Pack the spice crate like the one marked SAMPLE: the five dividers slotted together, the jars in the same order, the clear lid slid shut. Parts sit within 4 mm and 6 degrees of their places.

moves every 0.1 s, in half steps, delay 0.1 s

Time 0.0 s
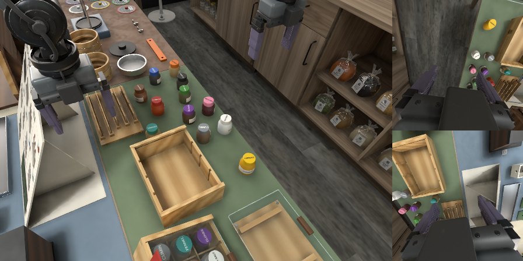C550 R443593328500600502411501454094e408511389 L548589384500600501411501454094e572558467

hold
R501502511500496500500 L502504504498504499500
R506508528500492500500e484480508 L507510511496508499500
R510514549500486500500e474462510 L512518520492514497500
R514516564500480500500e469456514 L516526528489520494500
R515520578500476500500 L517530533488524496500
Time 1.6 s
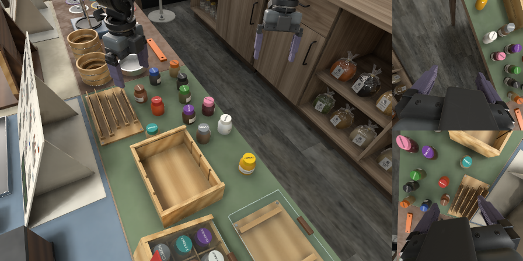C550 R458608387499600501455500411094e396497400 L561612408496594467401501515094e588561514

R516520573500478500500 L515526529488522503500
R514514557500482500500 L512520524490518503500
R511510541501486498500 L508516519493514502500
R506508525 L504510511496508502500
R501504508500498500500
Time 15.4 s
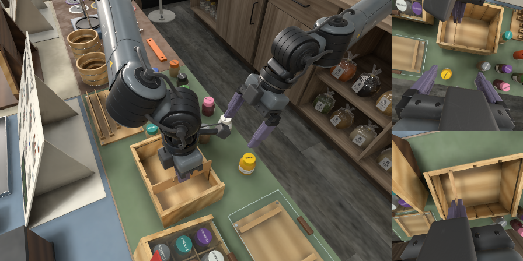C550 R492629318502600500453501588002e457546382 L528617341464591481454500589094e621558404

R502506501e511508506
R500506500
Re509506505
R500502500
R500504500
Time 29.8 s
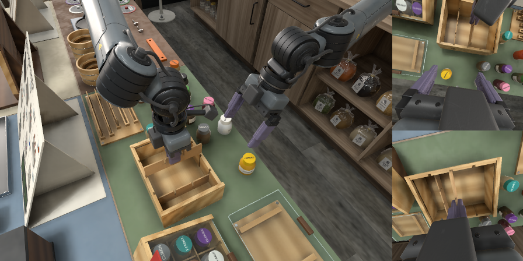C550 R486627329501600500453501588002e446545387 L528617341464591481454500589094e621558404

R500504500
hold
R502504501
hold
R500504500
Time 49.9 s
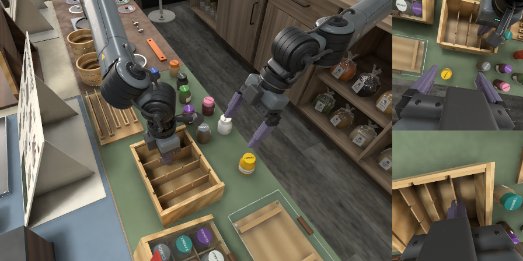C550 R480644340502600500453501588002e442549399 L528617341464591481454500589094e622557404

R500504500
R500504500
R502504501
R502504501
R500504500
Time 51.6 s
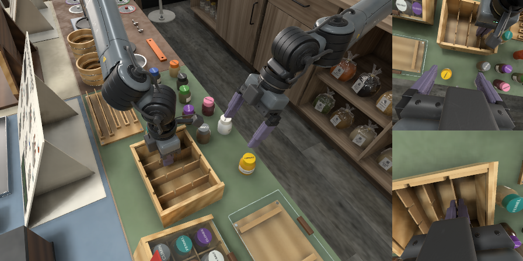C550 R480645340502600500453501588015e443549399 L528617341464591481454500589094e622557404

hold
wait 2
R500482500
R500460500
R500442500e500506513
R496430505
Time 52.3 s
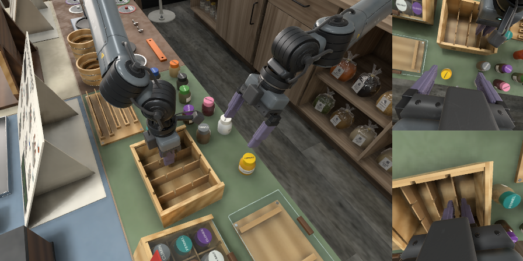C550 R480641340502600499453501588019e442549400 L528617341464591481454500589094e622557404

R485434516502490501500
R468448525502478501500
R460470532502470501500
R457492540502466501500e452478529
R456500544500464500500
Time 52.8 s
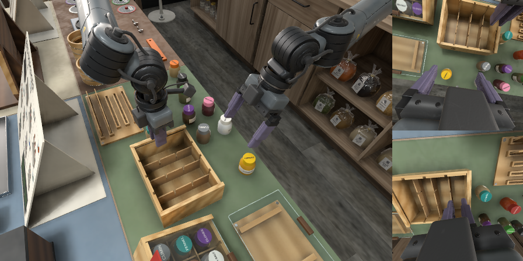C550 R474626345501600500441501581019e436548405 L527617341463591481454500589094e621557404

R452500542501464498500
R452500542501466498500
R455500541500466500500
R454502543500466500500
R452502542500466500500
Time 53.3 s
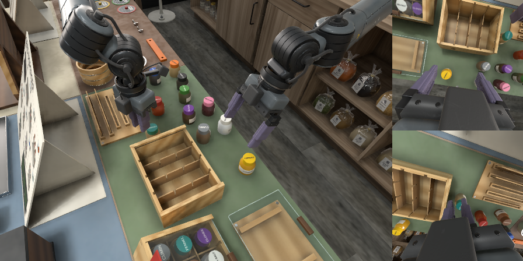C550 R460626357501600501416501554019e421539418 L528617341463591481454500589094e622557404

R452502542500466500500
R455502541500466500500
R455502541500466500500
R455502541500464500500
R452502542500466500500
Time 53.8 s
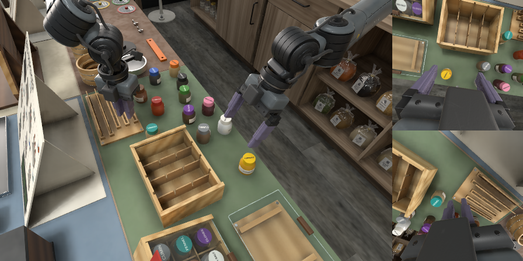C550 R449627367501600501404501527019e414532427 L528617341463591481454500589094e622557404

R452500542500466500500
R451500543500466500500
R453500544500466500500
R454500543500464500500
R454498540500464500500
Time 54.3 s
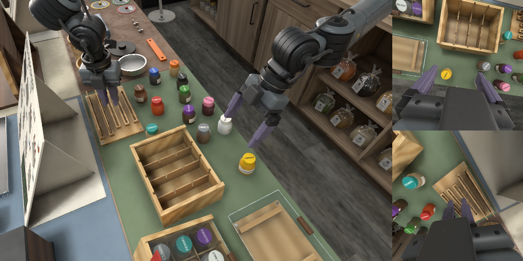C550 R436627378500600501400501493019e406520436 L528617341463591481454500589094e622557404

R454500540500466500500
R454506540500466500500
R456526537500468500500
R461546531500474500500
R479560517500484500500
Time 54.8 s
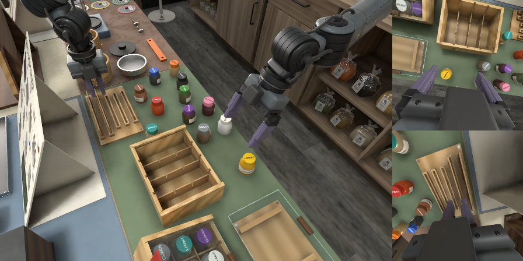C550 R423629389500600502408501461019e402511442 L527617341463591481454500589094e622557404

R496564505
R503552500
R502536501
R499518502
hold
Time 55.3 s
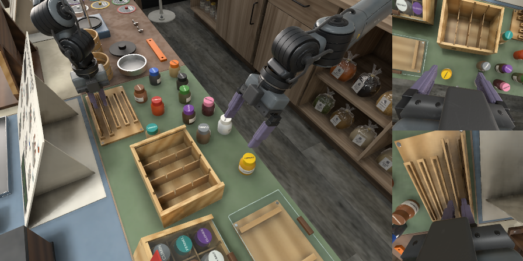C550 R421644391500600502411501455019e406519441 L528617341464591481454500589094e622557403

R500500500
hold
hold
hold
hold
R500500500500500500481
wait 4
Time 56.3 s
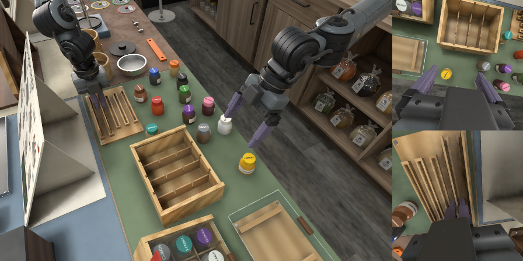C550 R421644391500600502411501455003e406520441 L528617341464591481454500589094e622557404

hold
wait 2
R500484500
R500466500
R500450503
R502438501
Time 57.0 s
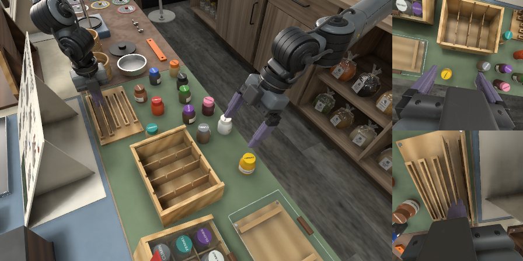C550 R421639391500600502411500455002e404515443 L528617341463591481454500589094e622557404

R505428494
R514426485
R530448468501498498500
R546476450
R557492440
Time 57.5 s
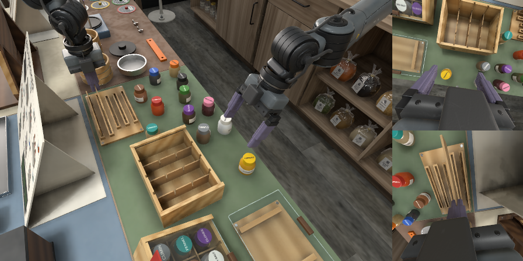C550 R426623386500600502411501454002e402510441 L527617341463591481454500589094e622557404

R559498437
R556500437
R556502437
R556502437
R557500436500498500500
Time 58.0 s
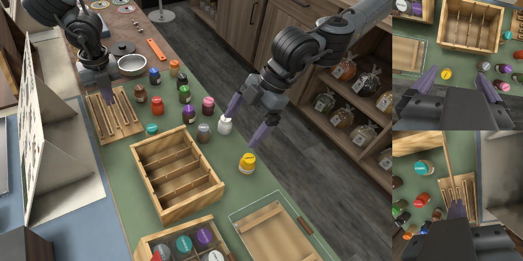C550 R441622369500600502411501454002e409526428 L528617341464591481454500589094e622557403

R555500436
R553500438
R556498437
R561496438e536520424
R558498439e529502416
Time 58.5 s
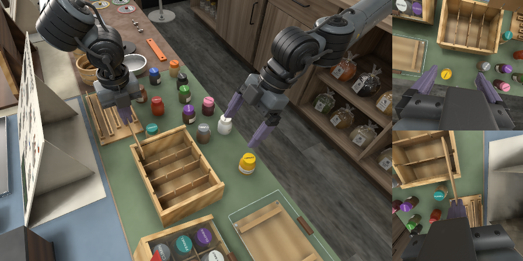C550 R455622353501600502412501453002e417534414 L528617341464591481454500589094e622557403

R555498436500498500500e529492414
R556498437500498500500e532488413
R555500442
R549502447
R544506456
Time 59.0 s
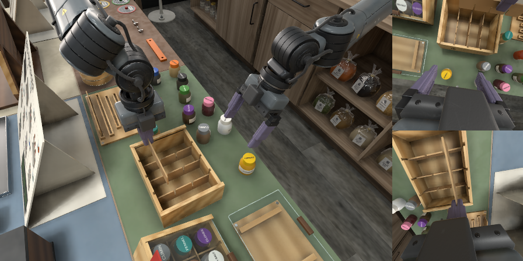C550 R472622335500600502412501453002e429534388 L528617341464591481454501589094e622557403

R528512471
R511520489
R503516500
hold
hold
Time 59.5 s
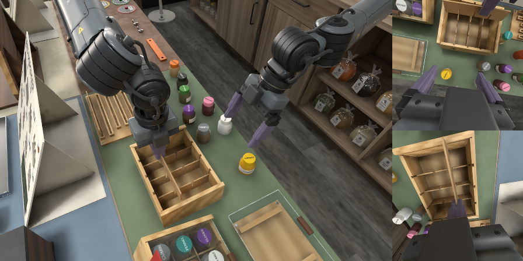C550 R477625329500600502412501453002e434536385 L528617341464591481454500589094e622557404

hold
hold
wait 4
R501500498494500498500
R503502500491500495500
R502502501492500497500
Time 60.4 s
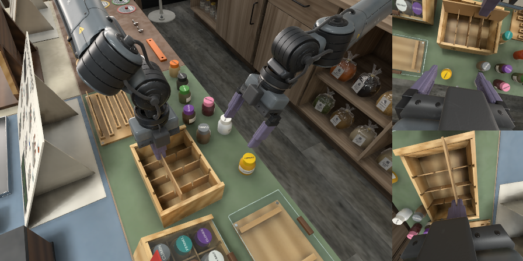C550 R478625329501600500412501453002e433536386 L528617341464591481454500589094e622557404

hold
hold
hold
R499500502
hold
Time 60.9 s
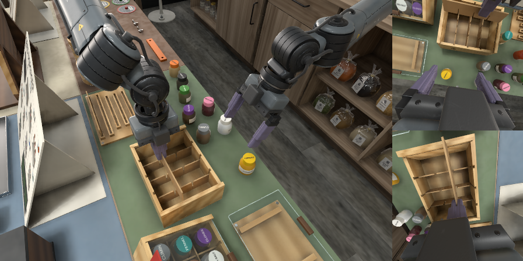C550 R478626329502600497412501453002e432536388 L528617341464591481454500589094e622557404

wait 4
R498502499
R500506500
R502506501
R500504503
R499504502
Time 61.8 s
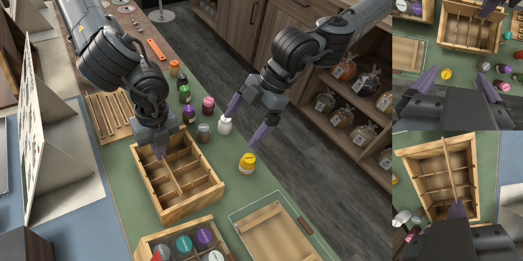C550 R478626329502600497412501453002e432536388 L528617341464591481454500589094e622557404

R500506500e499496494
R500506500
R500506500
R500510500
R500512500
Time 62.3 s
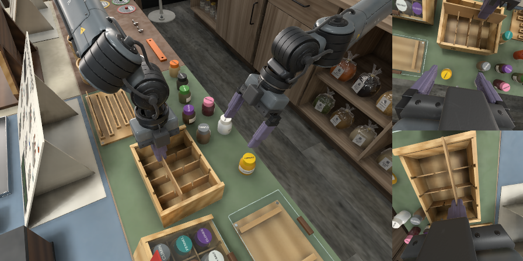C550 R478628330502600497412501453002e432536388 L528617341464591481454500589094e622557404

R500512500
R500510500
R500510500
R500510500
R500512500
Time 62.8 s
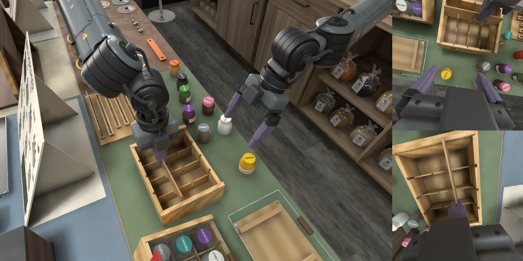C550 R478631330502600497412501453002e433537388 L528617341464591481454500589094e622557404

R499510502
R499508502
R499508502
R500508500
R500506500
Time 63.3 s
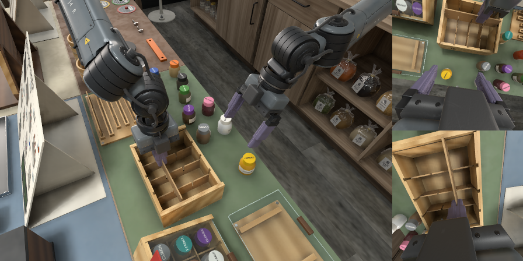C550 R478634330502600497412501453002e434538388 L528617341464591481454500589094e622557404

R500504500
R500504500
R500506500
R500506500
R500506500
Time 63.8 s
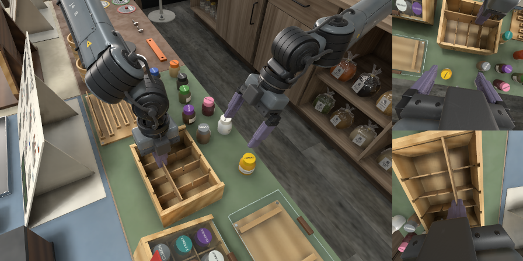C550 R478635330502600497412501453002e434538388 L528617341464591481454500589094e622557404

R500508500
R500510500
R500510500
R500510500
R500508500
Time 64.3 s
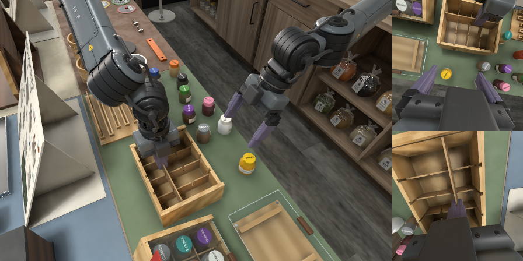C550 R478638330502600497412501453002e435539388 L528617341464591481454500589094e622557404

R500506500
R500506500
hold
R500504500
R500506500
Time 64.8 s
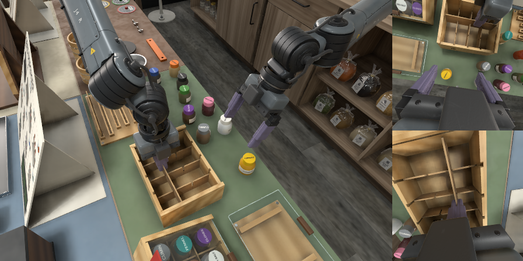C550 R478639330502600497412501453002e435539388 L528617341464591481454500589094e622557404

R502508501
R502508501
R500510500
R500510500
R500508500
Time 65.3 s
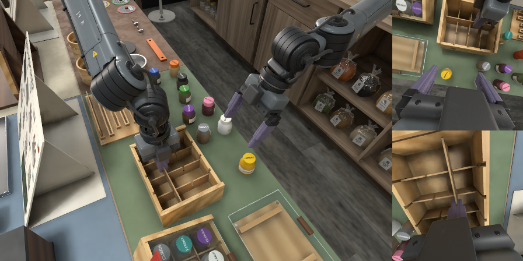C550 R478642330502600497412501453002e437540388 L528617341464591481454500589094e622557404

R500508500
R500506500
R500506500
R500506500
R500506500
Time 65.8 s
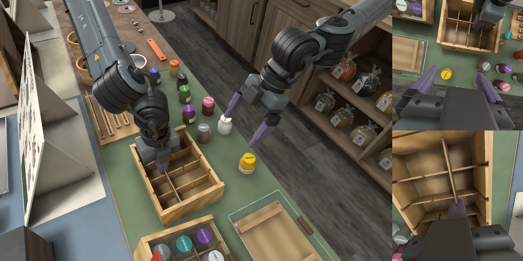C550 R478644330502600497412501453002e437540388 L528617341464591481454500589094e622557404

R500504500
R500500500
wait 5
R500500500500500500517
hold
hold
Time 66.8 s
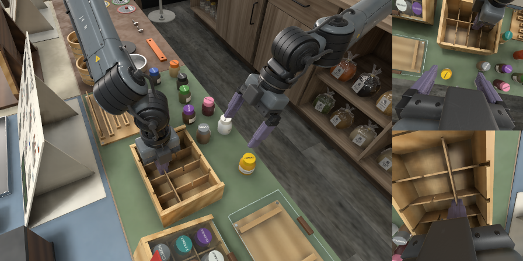C550 R478644330502600497412501453002e438540388 L528617341464591481454500589094e622557404

hold
hold
hold
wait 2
R500482500
R499462502
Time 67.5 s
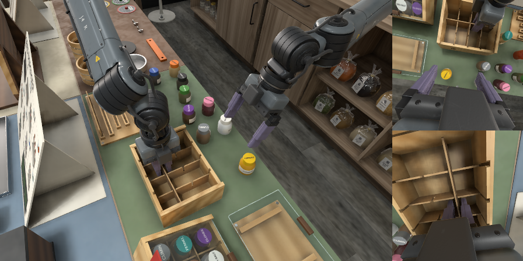C550 R478644330502600497412501453019e438540388 L528617341464591481454500589094e622557404

R497444500
R493434502
R478442518
R455460538503500500500
R439480556
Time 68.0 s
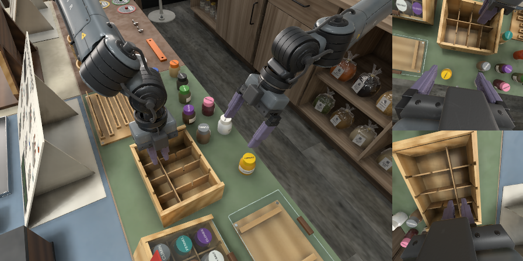C550 R474629332502600497412501453019e428536393 L528617341464591481454500589094e622557404

R434494562
R434502565502500501500
R434502562
R433500560502500501500e455468554
R432500561503500500500
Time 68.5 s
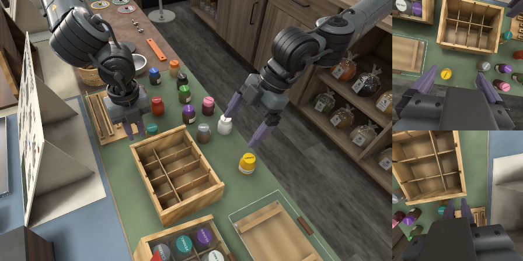C550 R458627348502600498412501453019e416531407 L528617341463591481454500589094e621557404

R433500560503502500500
R432502561
R432502561502500501500
R431502563
R432502561
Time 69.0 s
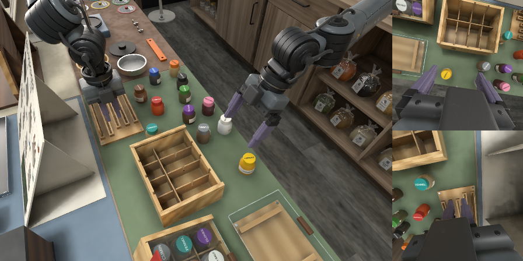C550 R438628367501600500412501453019e405519425 L528617341463591481454500589094e621557404

R433504560502502501500
R435504558
R437508558
R444524550503500500500
R453544537
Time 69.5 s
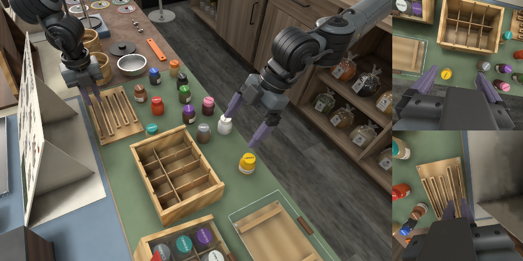C550 R420629383500600501411501454019e401510436 L527617341463591481454500589094e622557404

R474558518
R489562507e513534483
R498552499
R500536497499500502500
R499518502
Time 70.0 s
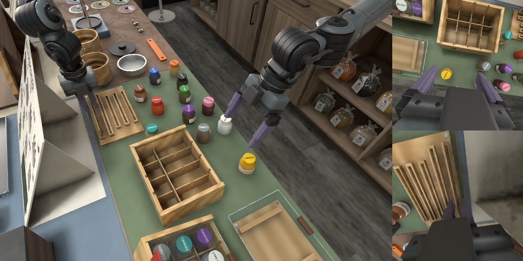C550 R414643386501600502411502454019e403516434 L528617341464591481454500589094e622557404

hold
hold
hold
R502500501
hold
hold
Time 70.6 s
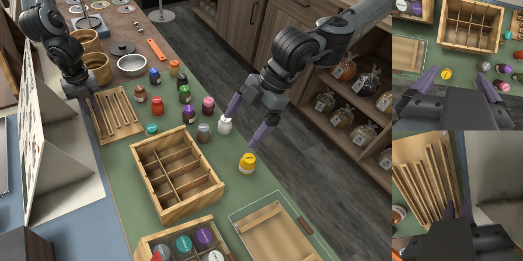C550 R414645386500600502411501454019e404517433 L528617341464591481454500589094e622557404

hold
R500500503
R504500505
hold
hold
hold
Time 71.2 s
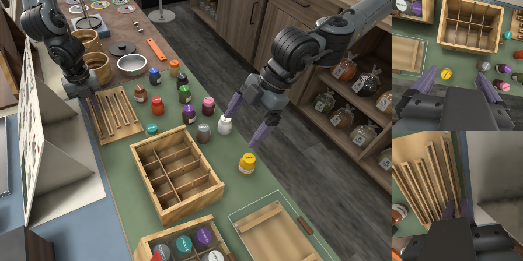C550 R415645387500600502411501454019e404517434 L528617341464591481454500589094e622557404

R500500500500500500481
hold
hold
hold
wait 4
R500494500
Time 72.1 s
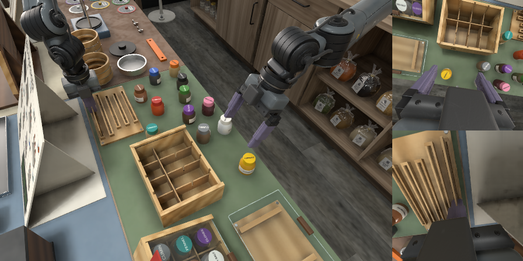C550 R415645387500600502411501454002e404517434 L528617341464591481454500589094e622557404

R500488500
R500486500
R500482500
R500474500
R502464501
